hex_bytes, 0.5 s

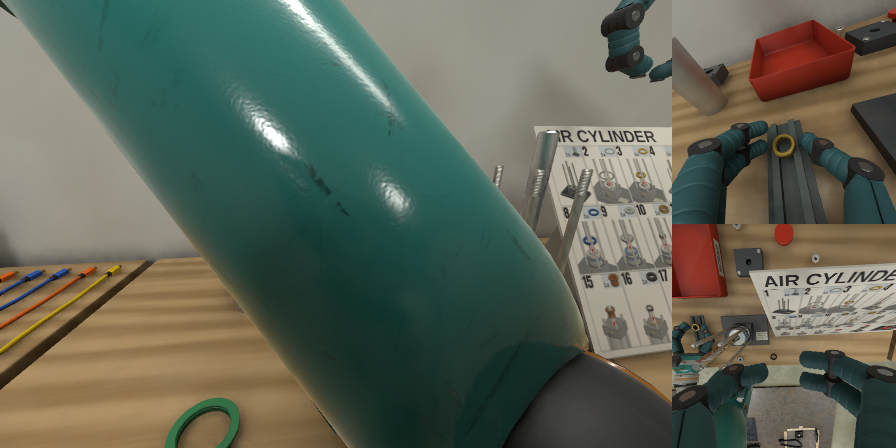R 324 -64 293, 0 100 0, 99 0 15, 29, tips 0 -24 129, 12 22 130, -12 22 130. L 24 213 243, -15 53 84, 96 29 -1, 34, tips 0 26 145, 12 -25 147, -12 -25 147. Base. Head -9 17. Camera 241, 0 30 96, 100 0 0

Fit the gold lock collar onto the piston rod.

800800800800800800C5A800800800800800800800800800800800800800800800E328007758028007688008008A7806800800800800800
